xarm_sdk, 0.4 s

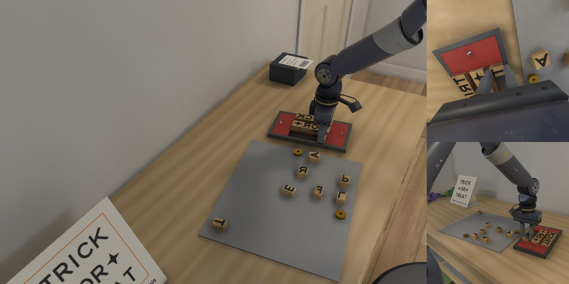R 561 24 834, -1 0 -100, -35 94 1, 29. Camera 138 851 1553, 58 -52 -63, -71 -70 -7
arm.set_servo_cartesian([560.7, 24.5, 833.9, 179.7, -0.2, -159.3])
arm.set_gripper_position(222)

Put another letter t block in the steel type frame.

arm.set_servo_cartesian([557.6, 22.8, 831.8, 180.0, -0.5, -159.4])
arm.set_gripper_position(157)
